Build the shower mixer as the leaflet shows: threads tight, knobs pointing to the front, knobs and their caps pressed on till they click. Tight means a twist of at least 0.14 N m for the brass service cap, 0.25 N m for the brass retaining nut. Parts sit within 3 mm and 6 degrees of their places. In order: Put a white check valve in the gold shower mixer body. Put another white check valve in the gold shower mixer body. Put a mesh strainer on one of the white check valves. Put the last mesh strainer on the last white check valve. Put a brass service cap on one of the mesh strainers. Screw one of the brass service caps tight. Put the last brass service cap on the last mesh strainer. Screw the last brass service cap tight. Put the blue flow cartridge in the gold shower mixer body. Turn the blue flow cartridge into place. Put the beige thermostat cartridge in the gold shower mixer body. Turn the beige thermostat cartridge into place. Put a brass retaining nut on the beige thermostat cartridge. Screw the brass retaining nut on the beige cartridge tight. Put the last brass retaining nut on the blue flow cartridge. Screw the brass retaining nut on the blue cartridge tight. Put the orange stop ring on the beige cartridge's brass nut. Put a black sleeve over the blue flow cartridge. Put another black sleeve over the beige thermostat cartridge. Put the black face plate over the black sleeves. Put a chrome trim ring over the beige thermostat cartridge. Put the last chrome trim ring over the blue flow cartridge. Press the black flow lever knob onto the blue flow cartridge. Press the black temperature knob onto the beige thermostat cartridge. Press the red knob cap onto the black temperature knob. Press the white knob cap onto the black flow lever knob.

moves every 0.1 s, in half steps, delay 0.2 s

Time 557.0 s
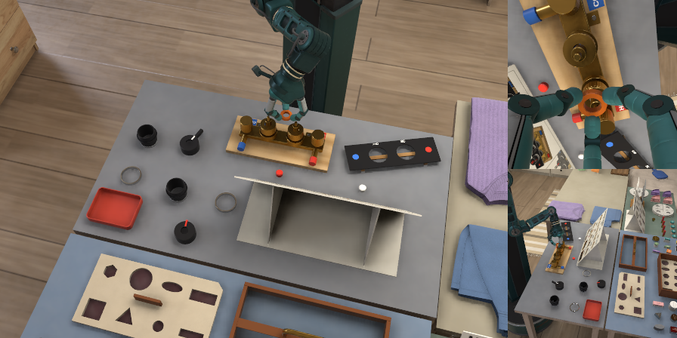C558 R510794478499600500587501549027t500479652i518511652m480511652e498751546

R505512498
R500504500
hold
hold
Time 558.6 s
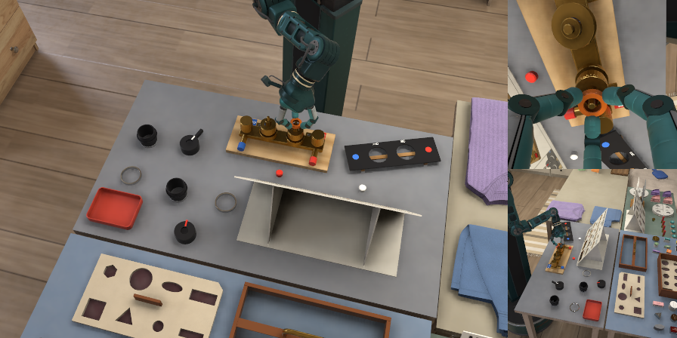C558 R515800477500600500586500552027t500479652i518511652m480511652e499751544

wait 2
R501500498
hold
R501504498
R499508497
R499510497
R500508500
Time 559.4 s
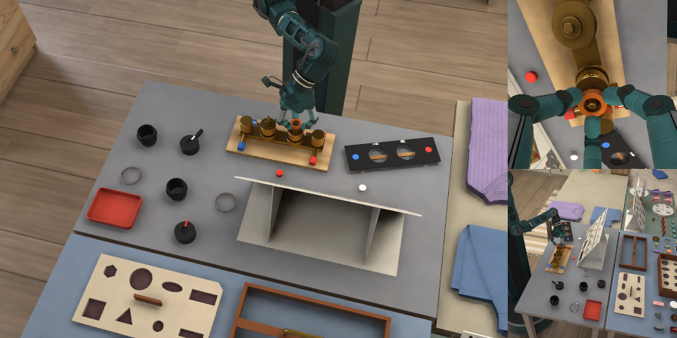C558 R515800476500600500586500552027t500479652i518511652m480511652e499751543

R500498500
hold
hold
hold
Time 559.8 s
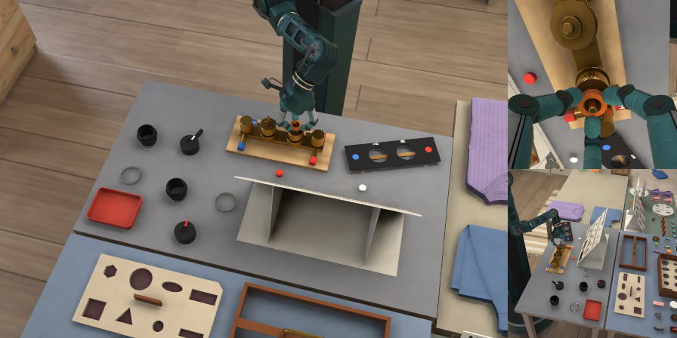C558 R515802476500600500586500552027t500479652i518511652m480511652e499751543

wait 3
Rt500506498m508494496
R500502500
R500504500
R500506500i492496497m507494497
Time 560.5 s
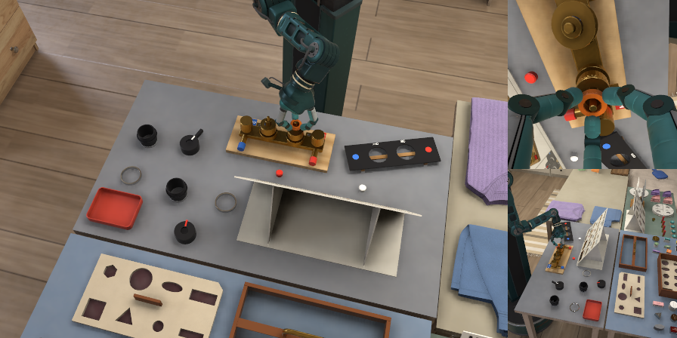C558 R515801476500600500586500552027t500479652i518511652m480511652e499751543

R500506500
R500506500m507494497
R500508500i492496497m508494497
R500508500m508494497
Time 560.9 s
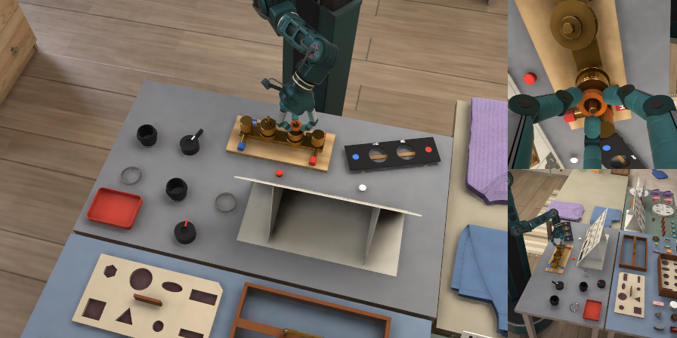C558 R515802476500600500586500552027t500479652i519511652m480511652e499751543

R500506500m507494497
R500506500m507494497
R499506502m507494496
R499508502m507494496
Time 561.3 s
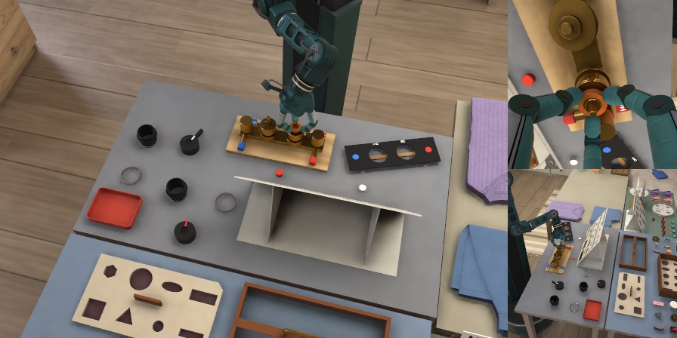C558 R515804476500600500586500552027t500479652i519511652m481511652e499751544

R500508500m508494496
R500506500m507494497
Rm507494497
Rm507494497
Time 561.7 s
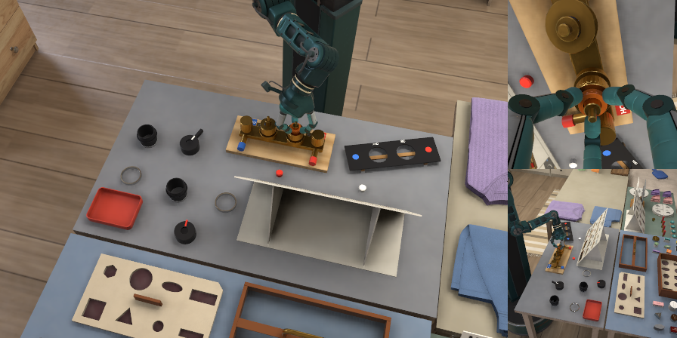C558 R515805476500600500586500552027t500479652i519511652m481511652e499751544

Rm508494497
Rm508494497
Rt500504499i495497498m505496498
Rt500501500i499499500m501499500
Rt500499500i501500500m499500500
Rt500499500i501501500m498501500
Rt500498500i502501500m498501500
Rt500497500i503502500m497501500
Rt500496499i504503500m496502500
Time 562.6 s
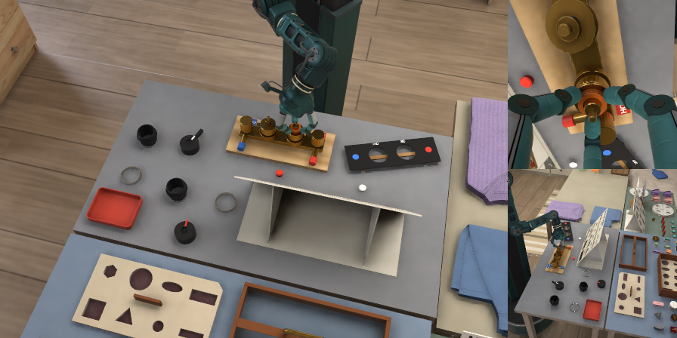C558 R515805476500600500586500552030t500477653i519511652m479512652e499751544

Ri505503500m495503500
Ri503501500
Rt500499500m499501500
hold
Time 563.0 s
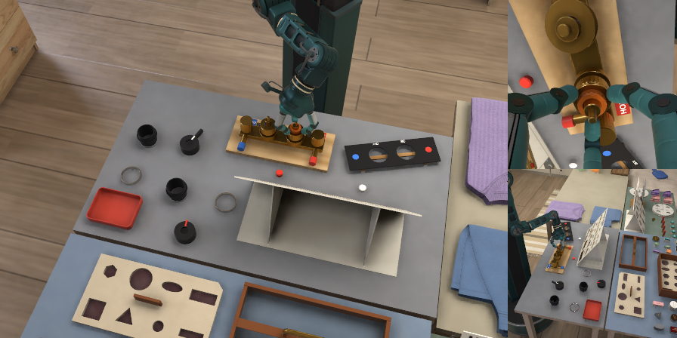C558 R515805476500600500586500552038t500473652i524514652m476514652e499751544

Rm501499500
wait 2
R500498500
R500492500
R501484498
R501474498500502500500
R497458501502504501500
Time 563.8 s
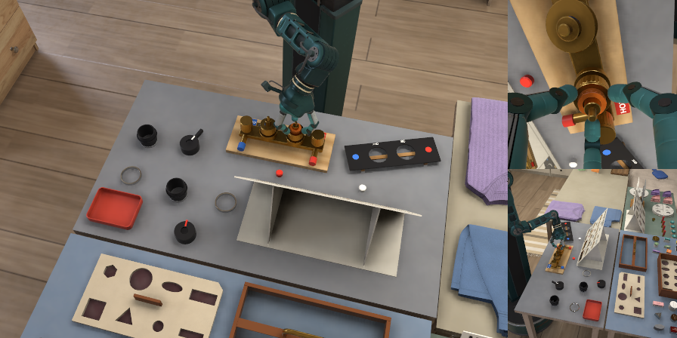C558 R515804476500600500586500552039t500473652i524514652m476514652e499751544

R488446501502506501500t500498500i501501500m499501500
R462456504500510500500
R436476506500512500500t500497500i502501500m498501500
R420492509500514500500
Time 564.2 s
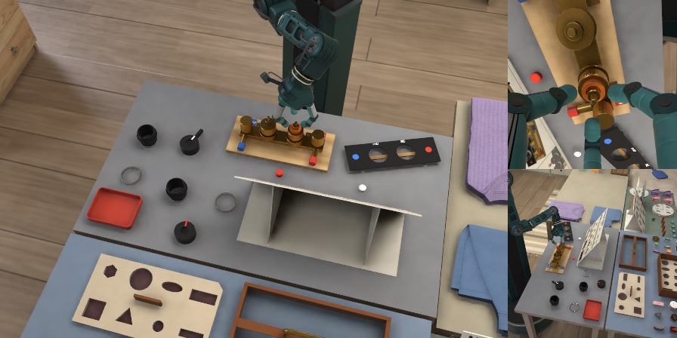C558 R513795476500600500587500549040t500472652i524514652m475514652e500751543

R413496508500514500500t500497500i503502500m497502500
R411498509501512503500
R411498509501512503500t500497500i503502500m497502500
R412502510499512502500
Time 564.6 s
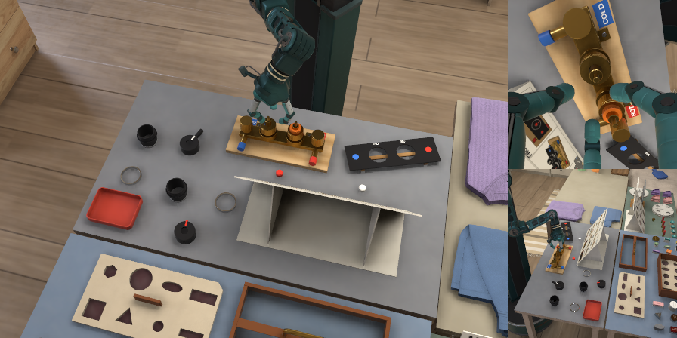C558 R496793478501600500592499540046t500469652i527515652m473516652e498751547

R414506511499514502500t500498500i502501500
R413508508499512502500
R411508503499512502500t500498500i502501500m499501500
R411510500499512502500
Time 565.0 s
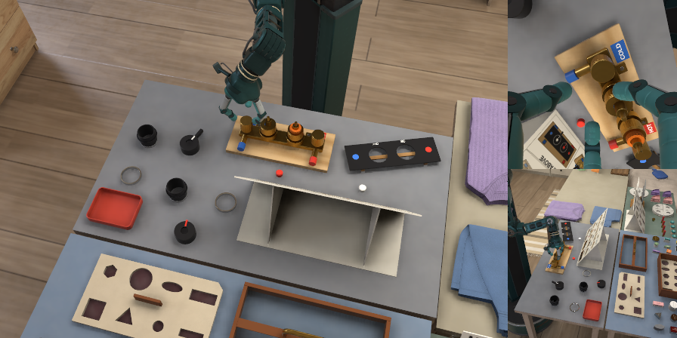C558 R478794480501600500595499531051t500466652i529517652m471517652e498751550

R411510500501510503500t500498500m498501500
R412510501501510503500
R412510501499512502500t500498500i501501500m498501500
R410510502499512502500
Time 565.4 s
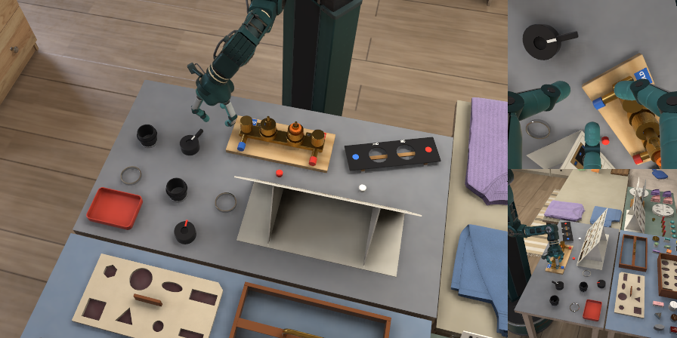C558 R460796480500600500597500524055t500464652i531518652m469518652e497751546

R410510502501510503500t500498500i502501500m498501500
R412510501499510502500
R414510502499512502500i502501500
R414510502500512500500t500499500
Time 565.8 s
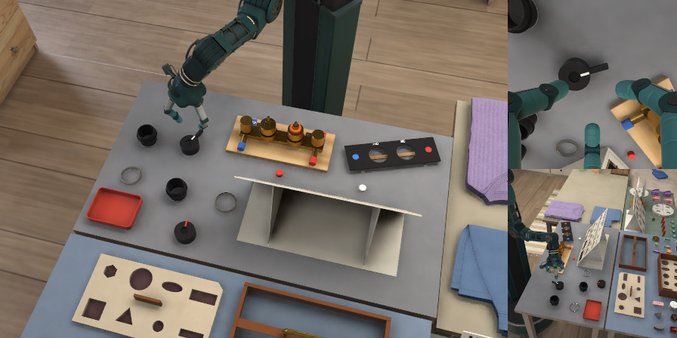C558 R441798480500600500599500516059t500462652i532519652m467519652e493750539

R414512502502512501500t500498500i502501500m499501500
R413514504501510503500
R416518503499510502500t500499500
R425526503499510502500
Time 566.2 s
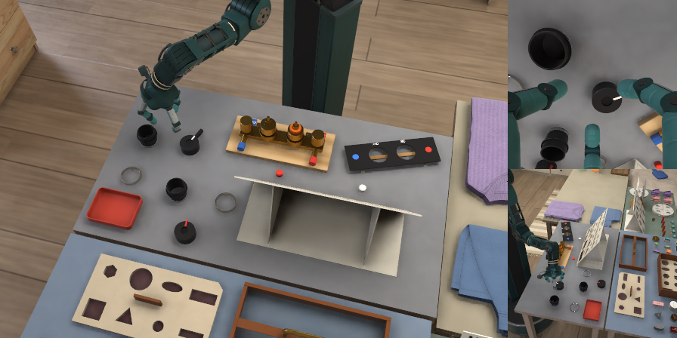C558 R423801481501600501600499508062t500461652i534520652m467519652e485749532

R436534502499510502500
R459534502
R480526499
R496514500
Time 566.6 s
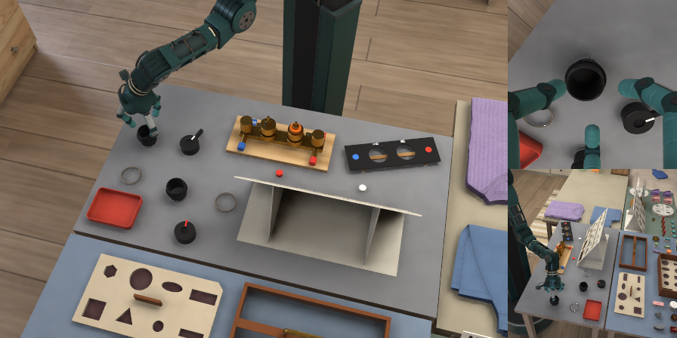C558 R408807481501600500600499501063t500460652i535520652m466520652e475745526

hold
hold
hold
hold
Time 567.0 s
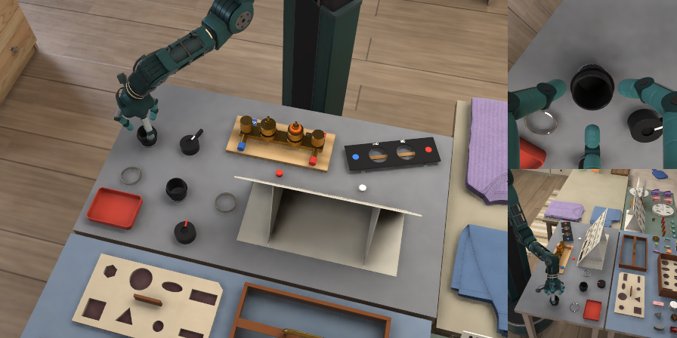C558 R407809481500600500600500501063t500460652i535520652m466520652e473745525

R498504499
R498508499
R500510500
R500512500
R500512500
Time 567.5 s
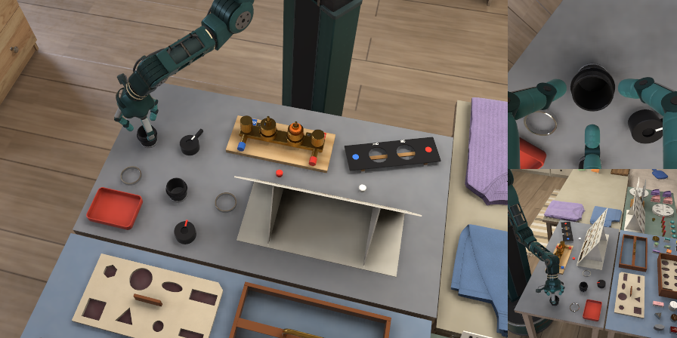C558 R407810481500600500600500501063t500460652i535520652m466520652e473744525

R500512500
R502512501
R502512501
R502512501
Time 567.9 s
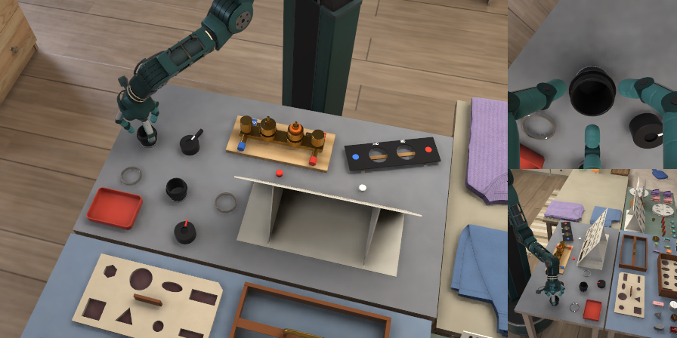C558 R407813481500600500600500501063t500460652i535520652m466520652e473744525

R500510500
R500508500
R500506500
hold
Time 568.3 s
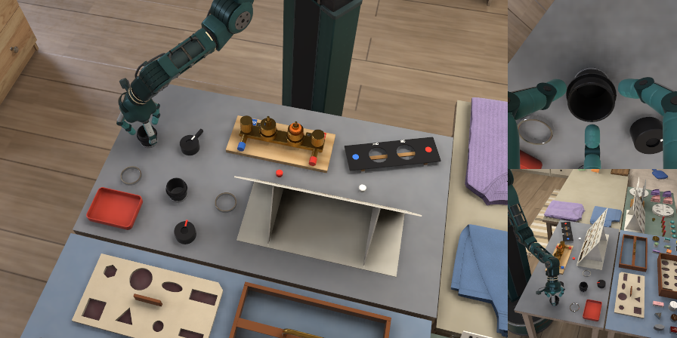C558 R407815481500600500600500501063t500460652i535520652m466520652e473744525

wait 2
R498500499
Rt500502500i498499500m502499500
Rt500504500i496498500m504498500
Rt500504500
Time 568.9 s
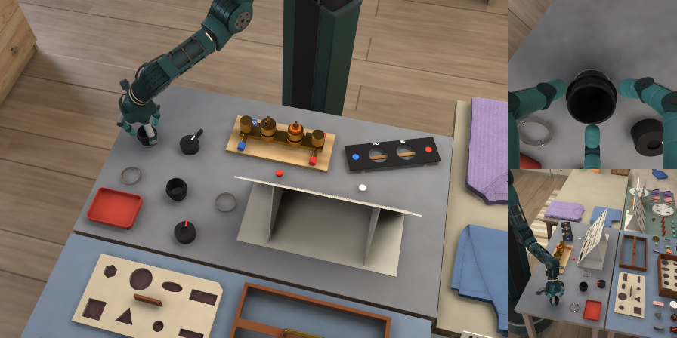C558 R407816481500600500600500501063t500460652i535520652m466520652e473744524

Rt500504500i496498500m504498500
Rt500504500i496498500m504498500
Rt500504500i496498500m504498500
Rt500504500i496498500m504498500
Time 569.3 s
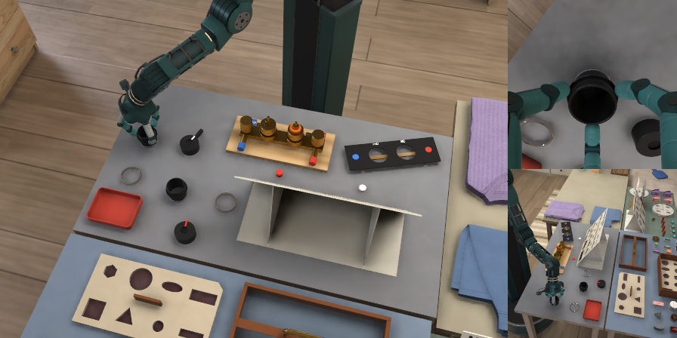C558 R407816481500600500600500501055t500464652i531518652m470518652e473744524

Rt500504500i496498500m504498500
Rt500501500i499500500m501500500
Rt500504499i494497498m506497498
Rt500508497i489493496m511494496
Rt500511496i485492494m514492494
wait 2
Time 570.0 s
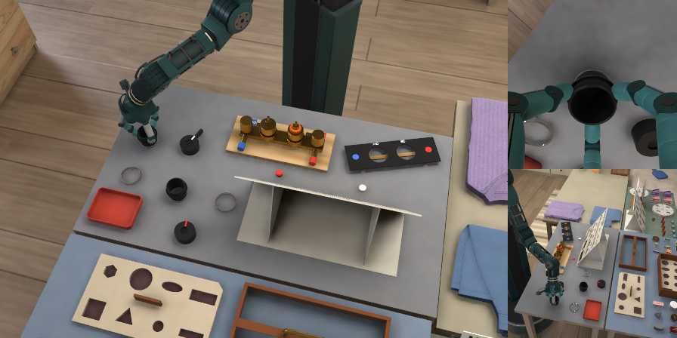C558 R407816481500600500600500501046t500468652i527516652m474515652e473744524

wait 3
R498488499
R502476501
R521464502500496500500
R544460502500492500500
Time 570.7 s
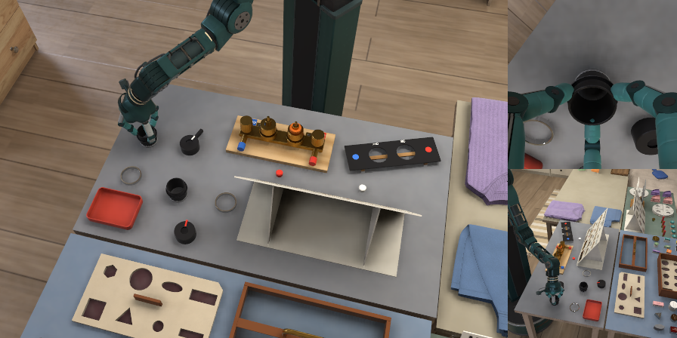C558 R407814481500600500600500501045t500469652i527516652m474515652e473744524

R567462500500488500500
R580466500500486500500
R586468498501486498500
R584470497501484498500
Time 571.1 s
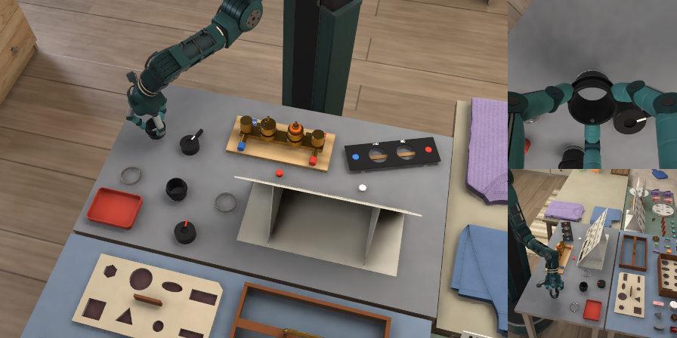C558 R417806481499600500600501507045t500469652i527516652m474515652e480747529

R584470497501484498500
R584470497501484498500
R585468495501486498500
R586470498501486498500
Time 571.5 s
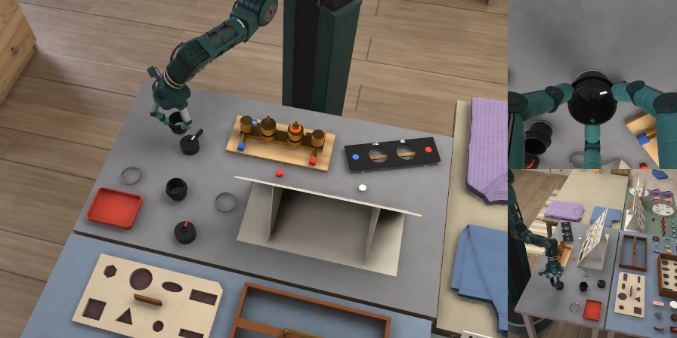C558 R435800481499600500598501518045t500469652i527516652m474515652e490750536

R587474501501484498500
R587478501501482498500
R589478502501482498500
R589478502500482500500
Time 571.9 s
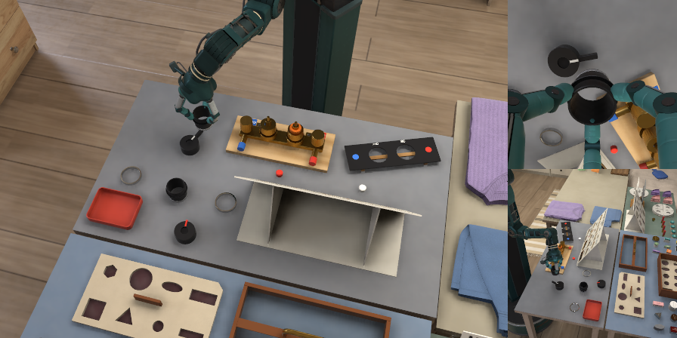C558 R453794481499600500596501529045t500469652i527516652m474515652e496751543

R589480502499482497500
R587482501499482497500
R588482499501482498500
R587482501501482498500
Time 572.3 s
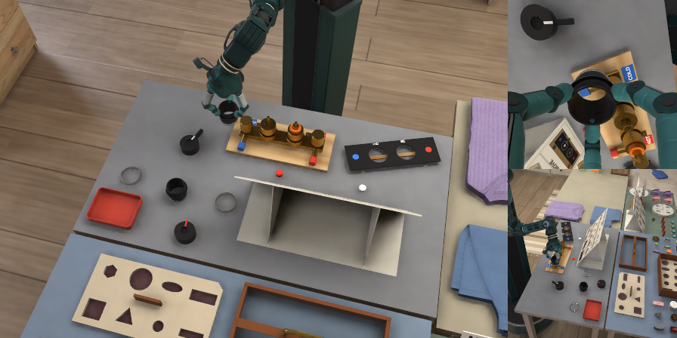C558 R471789482499600500591501541045t500469652i527515652m474515652e498751550

R588490499501484498500
R584504497501486498500
R563526496
R538544496499496497500
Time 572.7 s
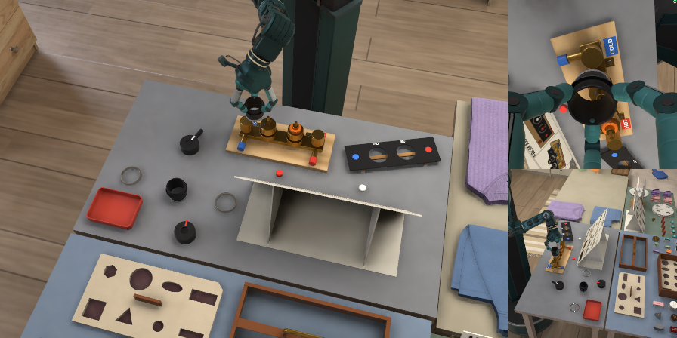C558 R489786482499600500585501552045t500469652i527515652m474515652e497751553

R515544496
R505532498
R501516498
hold
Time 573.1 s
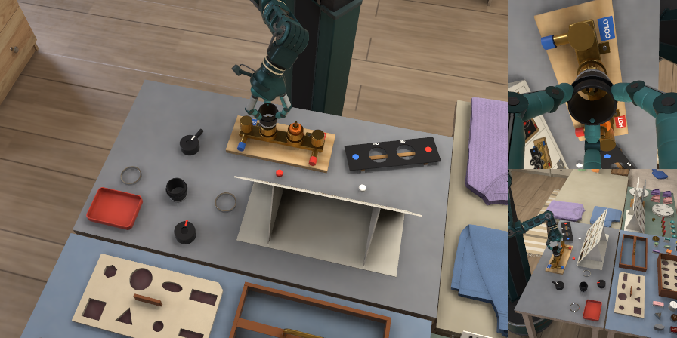C558 R496794481500600500584500555045t500469652i527515652m474515652e496751553

hold
hold
R498502499
R496504500
R497504501
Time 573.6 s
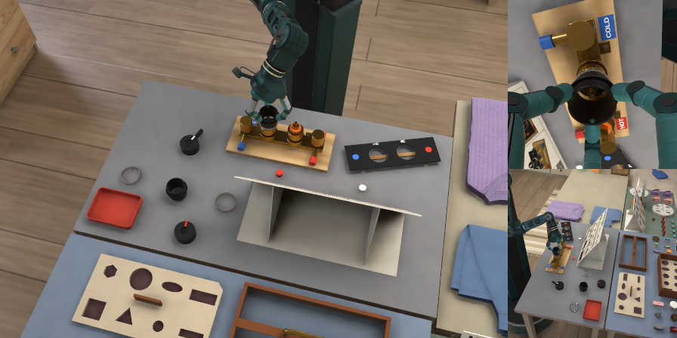C558 R496795481500600500584500555045t500469652i527515652m474515652e496751554

R499506502
R500508500
R500510500i488492495m512492495
R500510500
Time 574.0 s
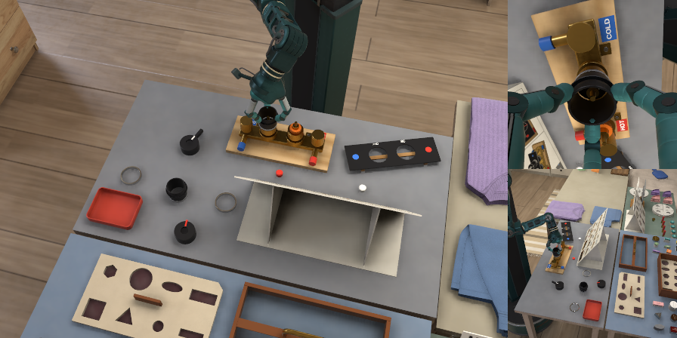C558 R496797481500600500584500555045t500469652i527515652m474515652e496751554

R500510500
R498510499
R498510499
R500510500
